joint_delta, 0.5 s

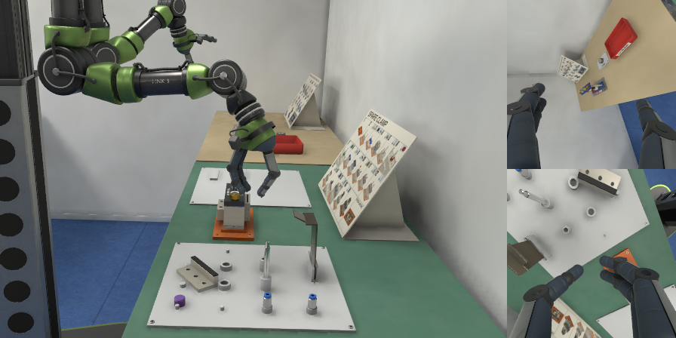R joints 22 -10 105 -15 -59 -155, 424 -385 962, -1 2 -100, -72 69 1, 23, tips 0 -20 146, 12 20 146, -12 19 146. L joints 35 -4 130 0 -106 0, 469 491 1189, 71 50 -50, -41 -28 -87, 126, tips 0 75 145, 12 -74 147, -12 -74 147. Torso joints 825. Base. Camera 160 -1296 1282, 27 92 -28, 96 -27 4

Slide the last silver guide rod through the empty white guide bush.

R675609368532534438501t500500499i500500500m500501500 L500500500500500500500 B500500500
